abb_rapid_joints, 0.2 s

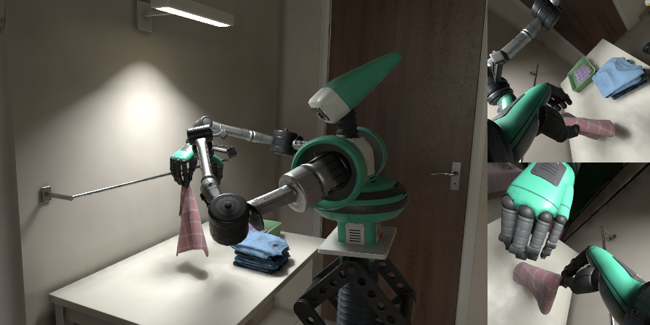R joints 97 12 -77 63 107 -69 -35, 547 89 1116, 3 3 -100, 10 99 4, 0, tips 15 40 124, 22 51 126, 7 50 126, -12 47 122, -28 49 109. L joints 59 52 -34 116 -84 81 142, 436 121 1117, 25 -8 -97, -2 100 -9, 44, tips 15 -17 125, 21 -76 125, 4 -76 125, -12 -77 122, -28 -79 109. Torso joints 295. Base. Camera -242 1321 1414, 42 -90 -15, -91 -42 1
T_ROB_R: MoveAbsJ [96.8,12.1,-77.2,63.4,106.6,-69.5,-34.7], vmax, fine, tool0;
T_ROB_R: g_MoveTo 0.0;
T_ROB_R: Set_thumb [15.1,40.4,124.2];
T_ROB_R: Set_index [21.9,50.7,125.8];
T_ROB_R: Set_middle [6.8,50.1,125.8];
T_ROB_R: Set_ring [-12.3,46.9,121.8];
T_ROB_R: Set_little [-27.9,48.7,109.2];
T_ROB_L: MoveAbsJ [59.4,52.0,-34.0,116.2,-83.8,80.8,141.7], vmax, fine, tool0;
T_ROB_L: g_MoveTo 44.1;
T_ROB_L: Set_thumb [15.0,-17.1,124.6];
T_ROB_L: Set_index [20.8,-76.4,125.2];
T_ROB_L: Set_middle [3.8,-76.1,125.0];
T_ROB_L: Set_ring [-12.3,-76.8,121.5];
T_ROB_L: Set_little [-27.9,-79.0,109.2];
Set_torso [295.2];
Set_base [0.0,0.0,0.0];

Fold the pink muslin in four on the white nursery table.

T_ROB_R: MoveAbsJ [97.2,12.8,-77.7,65.4,105.1,-67.6,-30.8], vmax, fine, tool0;
T_ROB_R: Set_thumb [20.4,78.5,102.3];
T_ROB_R: Set_index [18.7,29.1,114.5];
T_ROB_R: Set_middle [4.8,37.9,119.4];
T_ROB_R: Set_ring [-12.3,47.1,121.8];
T_ROB_R: Set_little [-27.9,49.4,109.1];
T_ROB_L: MoveAbsJ [55.5,57.5,-30.2,118.4,-81.6,78.2,142.5], vmax, fine, tool0;
T_ROB_L: Set_thumb [14.9,-16.7,124.5];
T_ROB_L: Set_index [20.7,-76.3,125.3];
T_ROB_L: Set_middle [3.7,-75.9,125.0];
T_ROB_L: Set_ring [-12.3,-76.9,121.5];
T_ROB_L: Set_little [-27.9,-79.1,109.2];
